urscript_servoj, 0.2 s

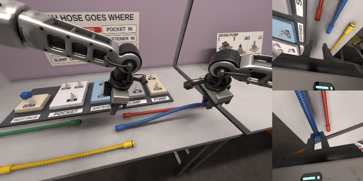R joints 96 60 -95 116 -105 97 -40, 427 -302 942, 16 -29 -94, 98 10 14, 20. L joints 117 15 -115 105 -74 88 4, 390 90 963, 5 34 -94, -97 -20 -13, 35. Torso joints 376. Base. Head 0 39. Camera 126 0 1260, 78 0 -63, 0 -100 0
servoj([1.6673, 1.0475, -1.6540, 2.0263, -1.8306, 1.6956, -0.6897]) # right
rq_move(210) # right
servoj([2.0498, 0.2652, -1.9985, 1.8353, -1.2839, 1.5282, 0.0702]) # left
rq_move(174) # left
set_torso([0.376])
set_base([0.000, 0.000, 0.0000])
set_head([-0.0011, 0.6824])

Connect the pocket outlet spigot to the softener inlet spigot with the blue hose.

servoj([1.6170, 0.9739, -1.7284, 1.9752, -1.9246, 1.7464, -0.6954]) # right
rq_move(255) # right
servoj([2.0110, 0.1464, -2.0080, 1.7378, -1.2219, 1.6179, 0.0378]) # left
set_base([0.000, 0.000, 0.0002])
